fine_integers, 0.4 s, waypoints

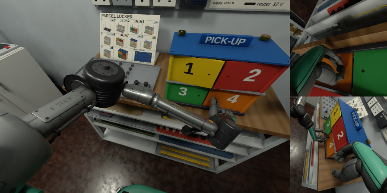R 452 -400 283, 0 1 -100, 50 87 1, 25, tips 15 27 125, 24 67 126, 6 67 125, -10 41 66, -21 39 60. L 518 -157 81, 100 3 -1, -1 50 86, 15, tips 15 -30 124, 24 -60 125, 6 -61 125, -10 -43 56, -22 -42 50. Base. Head 15 40. Camera 142 22 479, 64 20 -74, 26 -96 -4
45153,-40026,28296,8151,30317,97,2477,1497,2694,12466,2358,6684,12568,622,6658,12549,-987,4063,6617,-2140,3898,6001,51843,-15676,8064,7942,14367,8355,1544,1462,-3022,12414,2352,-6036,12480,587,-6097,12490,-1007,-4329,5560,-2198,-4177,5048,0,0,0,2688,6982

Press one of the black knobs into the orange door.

45170,-40001,28294,8151,30320,92,2459,1513,2788,12427,2358,6702,12572,621,6677,12556,-1001,4054,6590,-2117,3894,6007,52486,-15685,8102,7939,14363,8354,44,1563,-4372,12064,2235,-5446,12289,575,-5400,12199,-1045,-4296,5560,-2132,-4093,5122,8,-1,1,2684,6981
